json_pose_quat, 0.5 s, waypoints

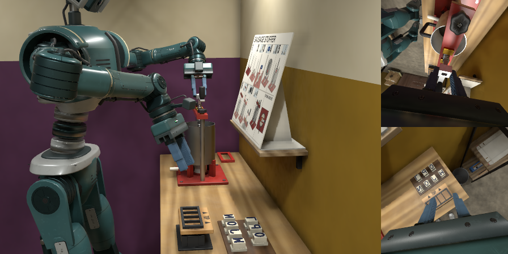R 392 -266 1026, 41 -10 -91, -23 -97 0, 40. L 384 321 1129, 10 -51 -86, 98 19 0, 27. Base. Camera 504 -1284 1326, -10 98 -20, 100 9 -1
{"right": {"position": [0.392, -0.266, 1.026], "rotation": [0.024, 0.970, -0.114, 0.215], "gripper": 0.040}, "left": {"position": [0.384, 0.321, 1.129], "rotation": [0.206, 0.612, 0.744, -0.171], "gripper": 0.027}, "base": [0.000, 0.000, 0.000]}

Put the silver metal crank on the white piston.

{"left": {"position": [0.383, 0.320, 1.129], "rotation": [0.207, 0.612, 0.744, -0.171], "gripper": 0.000}}
